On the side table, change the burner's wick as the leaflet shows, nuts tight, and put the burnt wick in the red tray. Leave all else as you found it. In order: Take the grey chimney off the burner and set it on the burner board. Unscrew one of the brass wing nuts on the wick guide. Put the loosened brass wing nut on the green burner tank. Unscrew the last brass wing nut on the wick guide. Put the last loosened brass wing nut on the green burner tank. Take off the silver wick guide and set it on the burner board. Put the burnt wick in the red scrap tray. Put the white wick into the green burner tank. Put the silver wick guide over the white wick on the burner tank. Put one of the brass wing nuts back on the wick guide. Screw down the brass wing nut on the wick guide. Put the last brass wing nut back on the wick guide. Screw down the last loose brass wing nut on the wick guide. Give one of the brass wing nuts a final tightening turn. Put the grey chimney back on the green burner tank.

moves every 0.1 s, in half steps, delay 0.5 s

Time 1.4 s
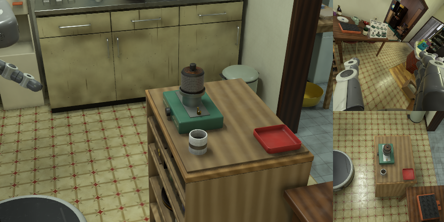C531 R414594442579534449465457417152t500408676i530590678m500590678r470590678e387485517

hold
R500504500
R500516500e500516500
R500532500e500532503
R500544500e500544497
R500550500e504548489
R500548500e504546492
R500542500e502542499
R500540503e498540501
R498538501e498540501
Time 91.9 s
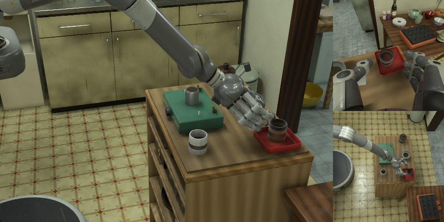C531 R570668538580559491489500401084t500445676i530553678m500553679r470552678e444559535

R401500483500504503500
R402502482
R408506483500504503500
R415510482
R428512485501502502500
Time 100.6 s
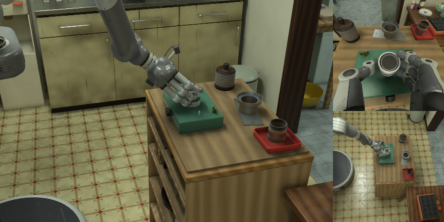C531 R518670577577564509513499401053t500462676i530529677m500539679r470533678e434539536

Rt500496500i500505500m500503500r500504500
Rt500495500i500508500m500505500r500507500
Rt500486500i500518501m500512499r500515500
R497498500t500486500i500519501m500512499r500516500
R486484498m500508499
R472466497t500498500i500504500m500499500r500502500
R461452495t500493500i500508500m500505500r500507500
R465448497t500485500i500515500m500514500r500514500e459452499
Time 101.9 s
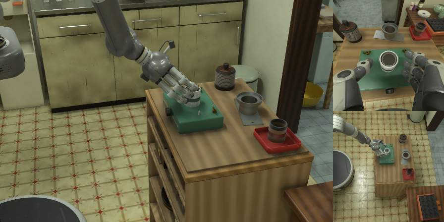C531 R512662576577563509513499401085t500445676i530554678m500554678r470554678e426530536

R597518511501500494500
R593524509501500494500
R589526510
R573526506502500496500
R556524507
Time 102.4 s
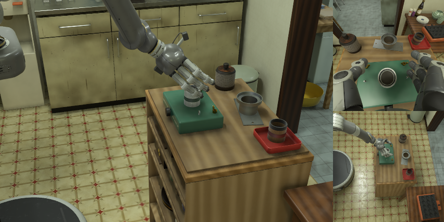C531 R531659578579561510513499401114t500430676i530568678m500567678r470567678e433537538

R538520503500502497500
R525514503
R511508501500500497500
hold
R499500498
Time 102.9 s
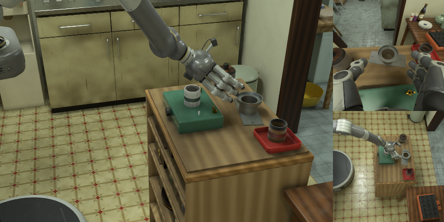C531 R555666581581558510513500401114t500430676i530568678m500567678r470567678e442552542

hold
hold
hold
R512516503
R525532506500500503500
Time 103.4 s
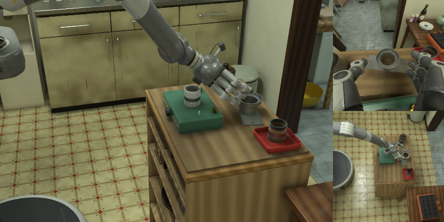C531 R559668581582557510512500401114t500430676i530568678m500567678r470567678e444555543

R532540508
R533538507
R529532505
R524526502t500506500i500496500m500496500r500496500
R517520502t500513500i500488500m500488500r500488500
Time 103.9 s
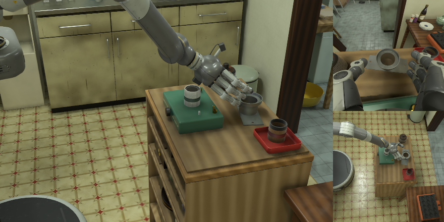C531 R560669581582557510512500401114t500430676i530568678m500567678r470567678e445557543

R512514503r500488500
R508506501i500488500m500488500r500488500
Rt500505500i500489500m500495500r500495500
Rt500504500i500495500m500501500r500495500
Rt500506500i500495500m500502500r500495500
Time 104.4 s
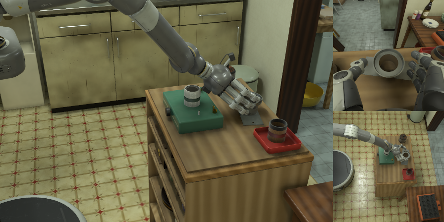C531 R569679583581558510512500401113t500430676i530568678m500567678r470567678e449568548

Rt500499500i500499500m500496500r500497500
Rt500510500i500493500m500490500r500493500
Rt500520498i500489499m500484499r500489499
Rt500523497i500488499m500485499r500489499
R500496500t500526496i500486498m500478498r500486498
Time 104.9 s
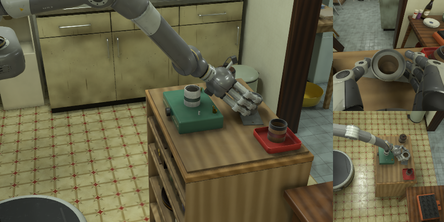C531 R570681583581558510512500401090t500442676i530551678m500555678r470553678e450571549

R497478500500498500500t500521497r500490499
R492456499t500514499i500497500m500479499r500493500
R472436494500496500500t500509499i500503501m500482499r500496500
R449428494500492500500t500506500i500506501m500484500r500498500
R434428490500490500500t500504500i500506501m500485500r500499500
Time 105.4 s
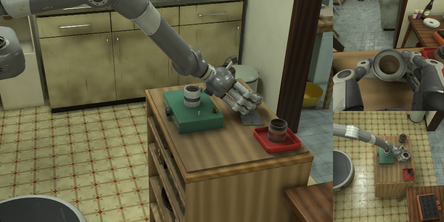C531 R570681583581558510512500401086t500448676i530539677m500557678r470542677e450571549

R423434489500490500500t500503500i500505501m500486500r500501500
R417442488500490500500t500503500m500488500
R413446489500488500500i500502500
R410452489501488502500t500507500m500488500r500499500
R409456487501490502500t500510499i500499499m500487499r500498499
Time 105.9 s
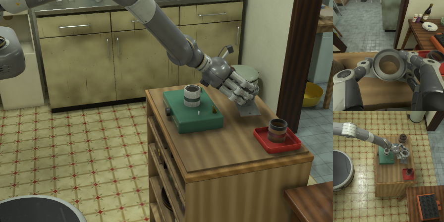C531 R562667582581558514517500401086t500447676i530537677m500556678r470541678e443554541

R410466489501490502500t500512499i500497500r500497500
R414476491500490500500i500497500m500486499r500497500
R427490491500492500500i500499500
R443504491501494502500t500508500m500487499r500499500
R464516495501494502500t500506500i500502500m500488499r500501500
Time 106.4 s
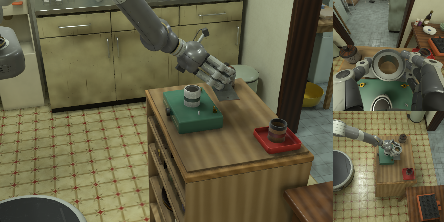C531 R542653579579558520525500403087t500444676i530541678m500554679r470542678e432539530

R482520499t500505500i500503500r500502500
Rt500504500m500489499
R497504500t500505500
Rt500508500i500499500m500489499r500499500
Rt500511499i500498500m500488499r500498500
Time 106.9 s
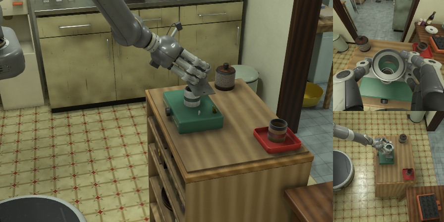C531 R520648577577558526532500405086t500445676i530538678m500555679r470540678e420529521

Rt500512499i500497500m500487499r500497500
Ri500498500
Rt500508500i500501500m500488500r500499500
R500504500t500506500r500501500
R502508499500498500500t500505500i500502500m500489499r500502500
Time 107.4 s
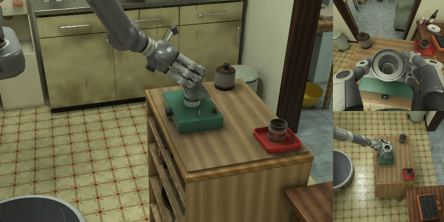C531 R518651576577558527533500406087t500444676i530540678m500554678r470541678e421531518

R502510499t500504500i500502500
R500508500t500505500
R498508501t500507500i500501500r500499500
R500510500t500510500i500499500m500489500
R500510500t500511500i500498500m500488500r500498500
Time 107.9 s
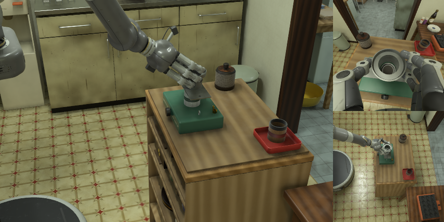C531 R518652577576558527534500406086t500445676i530539678m500554678r470540678e421532518

R500510500
R500510500m500487499
R500510500t500508500
R500510500t500507500i500501500m500487499r500499500
R498510501t500506500m500488499r500501500
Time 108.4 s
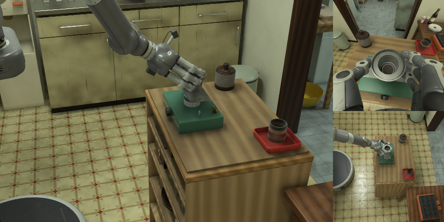C531 R518655576576558528534500406086t500444676i530540678m500554678r470541678e423535517

R497510500
R499510498
R500510500t500507499r500499500
R500510500t500509499i500499500m500487499
R499510498
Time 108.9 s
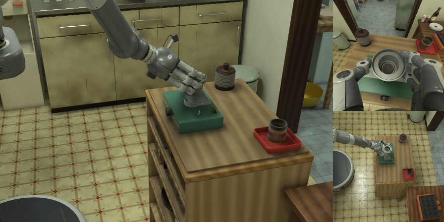C531 R518657576576558528534500406086t500445676i530539678m500555678r470540678e424537516

R499510498
R500510500t500507500m500488499
R500510500t500506500i500501500r500501500
R498510501t500505500m500489499
R498510501i500502500
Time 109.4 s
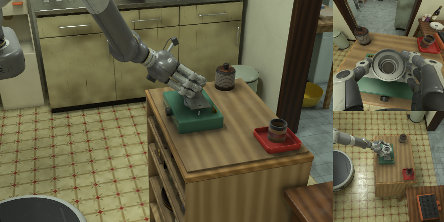C531 R518661577576558528534500406086t500445676i530540678m500554678r470541678e426539516

R500510500i500501500m500489500
R500510500t500507500
R499510498t500509500i500499500m500488500r500499500
R499510498t500510500
R500510500
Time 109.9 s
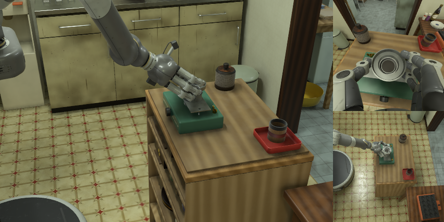C531 R518664576576558528534500406086t500444676i530540678m500554678r470541678e427542515

R500510500i500499500m500487499
R500508500t500508500
Rm500487499
Rt500507500m500488499
R498502501
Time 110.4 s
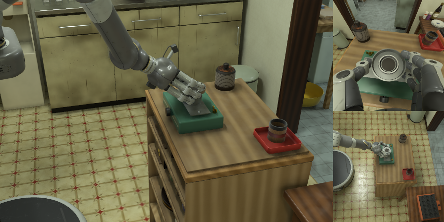C531 R518667576576558528534500406086t500445676i530540678m500555678r470541678e429545514

Ri500501500
Rt500506500i500502500m500489500r500501500
Rt500501502i500513502m500496502r500515503
Rt500484504i500543501m500507503r500537502
Rt500470502i500565491m500526502r500560493
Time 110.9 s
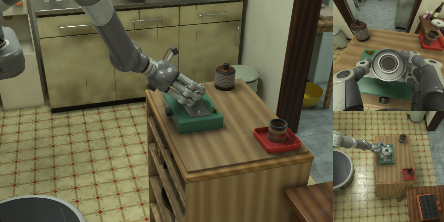C531 R518669576576558528534500406086t500445676i530539678m500554678r470541678e430546514

Rt500467498i500564481m500530499r500561483
Rt500476497i500540482r500547479
Rt500489498i500519488m500514497r500527483
Rt500495498i500509493m500508498r500513489
Rt500496498i500507495
R496496498t500497499i500505496r500503497
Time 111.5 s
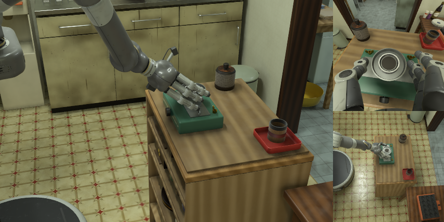C531 R518669577576558528534500406132t500420679i530600673m500576681r470596675e430546514

R484480492t500498499i500503497
R470464488i500501499
R462454487498498501500
R464456490496496501500
R478468497491488505500
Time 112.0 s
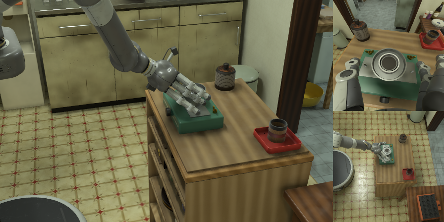C531 R518669576576558528534500406152t500408676i530623658m500590678r470623657e430546514

R491478507488480507500t500505500m500495500
R503488513485476509500t500512500m500488500
R509496518485476509500t500512500m500488500
R514500522483476508500t500511500m500489500
R516504521483476508500t500508500m500489500
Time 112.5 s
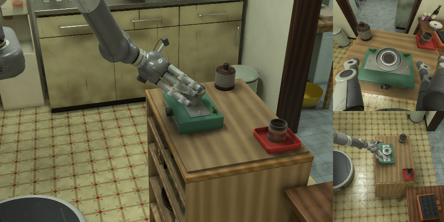C531 R509658574574560529538497408152t500407676i530625657m500590678r470625657e420534514

R516504521485476509500t500507500m500489500
R516504521485476509500t500506500m500489500
R516506521482476509500t500506500m500489500
R515506519482478509500t500507499m500489500
R516506521485478509500t500508499m500489500
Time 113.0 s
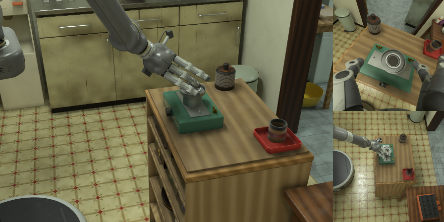C531 R511657578563569534557489418131t500421676i530625657m500576678r470625657e420530519

R516508518485476509500t500508499m500489500
R516508518483476508500t500509500m500488498
R515508519483476508500t500509500m500488493
R514508522485476509500t500510500m500488487
R516510521485478509500t500510500m500488484
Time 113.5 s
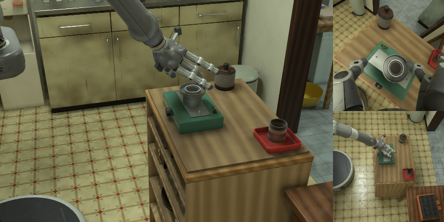C531 R515659584549580535574483435105t500431676i530625657m500558678r470625657e423530526

R516510518483478508500t500509500m500489489
R516510518483476508500t500511494m500489494
R515510519483476508500t500512489m500490498
R516512518483478508500t500512485m500494499
R515512519483478508500t500513486m500496500
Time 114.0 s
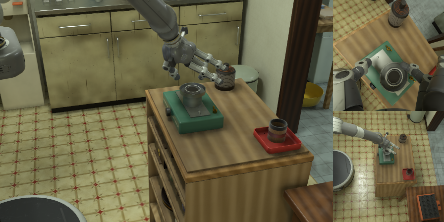C531 R519662589534588532589482457073t500443676i530625657m500539669r470625657e429534532

R515512519483476508500t500510491
R516514518483476508500t500507496
R514516517483476508500t500505499
R514516517483478508500t500505501
R512518516483478508500
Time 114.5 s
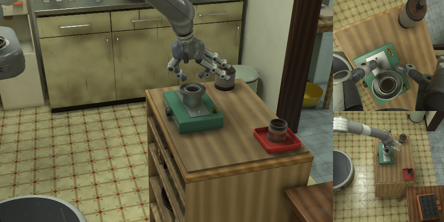C531 R524666594519595523597485483039t500463662i530625657m500525660r470625657e438543542

R511520514483476508500t500504500i500498501m500497499r500499502
R510520513483476508500i500501500m500499500r500500501
R507518509485480507500i500499501m500496498r500498502
R505516506488486504500t500501500i500501499m500501500r500499500
R501508502494492502500r500501499
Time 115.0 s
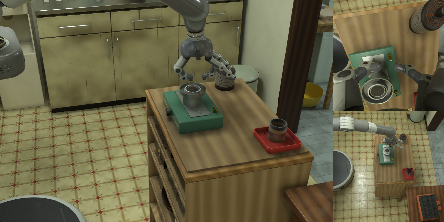C531 R527669598508599512599491505029t500471658i530625657m500524660r470625657e443551551

R500502500r500505496
Rr500505496
Ri500501500
hold
hold
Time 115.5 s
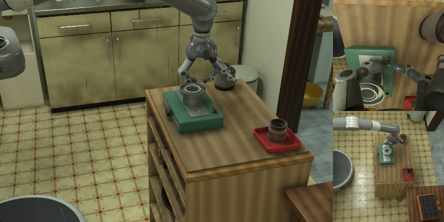C531 R529675600500600500597500524025t500474658i530624657m500522659r470620661e447562563

R503514500498500501500
R504528502498498501500
R502530503
R500520500t500504500m500496500
R499510498t500505500
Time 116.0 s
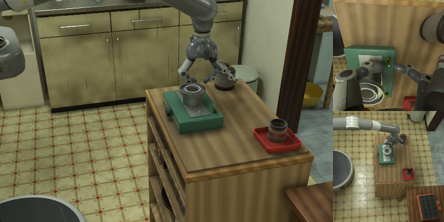C531 R529674600500600500597500525026t500474658i530625656m500523660r470624658e447562563

Rt500505500m500495500
Rt500504500m500495500
Rt500503500m500496500
R500500500t500503500m500495500
Rt500503500m500495500
